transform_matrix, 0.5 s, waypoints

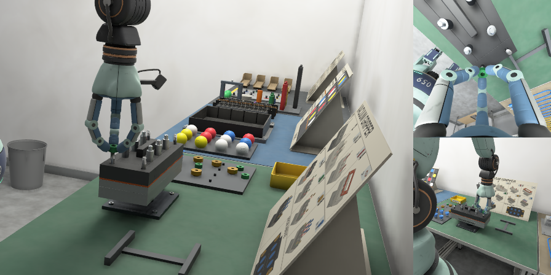R 343 -123 147, -1 0 -100, 20 -98 0, 14, tips 0 -14 146, 14 8 146, -13 8 146. Base. Camera 529 -1017 401, -2 97 -24, 99 4 10
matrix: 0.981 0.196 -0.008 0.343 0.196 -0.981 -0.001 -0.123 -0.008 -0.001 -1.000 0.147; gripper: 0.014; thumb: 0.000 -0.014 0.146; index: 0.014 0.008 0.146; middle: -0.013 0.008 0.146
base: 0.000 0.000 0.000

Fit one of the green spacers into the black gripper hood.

matrix: 0.981 0.196 -0.008 0.343 0.196 -0.981 -0.001 -0.123 -0.008 -0.001 -1.000 0.135; gripper: 0.000; thumb: 0.000 -0.007 0.142; index: 0.003 0.001 0.140; middle: -0.004 0.003 0.142
